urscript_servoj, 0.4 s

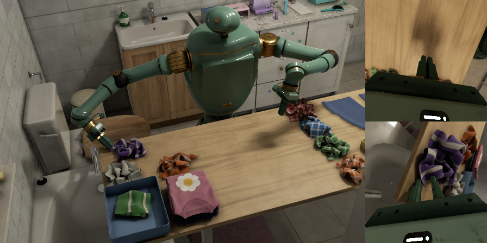R joints 138 114 -130 57 161 -106 -162, 274 -658 25, 48 54 -69, 46 51 73, 24. L joints 92 53 -73 124 122 -102 11, 445 164 138, 9 -26 -96, -100 0 -9, 4. Torso joints 237. Base. Camera 1736 -585 1243, -77 16 -62, 26 96 -7
servoj([2.4131, 1.9949, -2.2677, 0.9981, 2.8153, -1.8587, -2.8204]) # right
rq_move(199) # right
servoj([1.6044, 0.9286, -1.2716, 2.1725, 2.1285, -1.7862, 0.1999]) # left
rq_move(246) # left
set_torso([0.237])
set_base([0.000, 0.000, 0.0000])

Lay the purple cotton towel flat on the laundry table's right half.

servoj([2.4472, 2.0118, -2.2577, 1.0157, 2.7811, -1.8731, -2.7885]) # right
servoj([1.6054, 0.9283, -1.2717, 2.1723, 2.1298, -1.7868, 0.2004]) # left
rq_move(239) # left
set_base([0.000, 0.000, 0.0001])
